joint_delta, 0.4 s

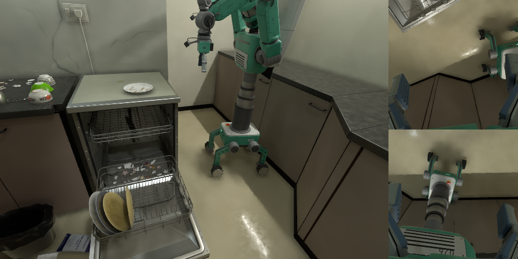R joints 165 -4 38 91 -6 -74 40, 399 -35 964, 0 0 -100, 0 -100 0, 116. L joints 160 12 -16 98 -6 -59 -17, 466 459 861, 0 0 -100, 0 -100 0, 116. Torso joints 230. Base. Camera 624 1450 1103, -11 -85 -52, -99 11 5

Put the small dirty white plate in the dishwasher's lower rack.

R499501499500499500499500 L500499501500501500501500 B508623384
